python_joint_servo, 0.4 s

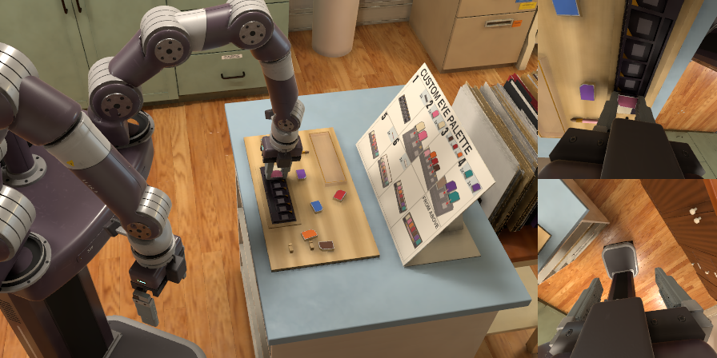R joints -12 3 20 127 0 30 12, 324 -131 247, 0 0 -100, 0 -100 0, 94. L joints 34 47 26 95 -27 19 -67, 333 414 38, -16 7 -99, -85 -52 9, 33. Torso joints 831. Base. Camera 702 -605 1153, -25 64 -73, 93 36 0
right.servo_j([-0.212, 0.055, 0.342, 2.213, 0.000, 0.532, 0.212])
right.gripper.move(0.094)
left.servo_j([0.596, 0.824, 0.449, 1.655, -0.466, 0.334, -1.172])
left.gripper.move(0.033)
torso.move(0.831)
base.move(0.000, 0.000, 0.000)

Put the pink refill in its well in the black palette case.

right.servo_j([-0.210, 0.058, 0.342, 2.211, 0.001, 0.533, 0.209])
left.servo_j([0.590, 0.839, 0.433, 1.646, -0.426, 0.335, -1.205])
left.gripper.move(0.000)
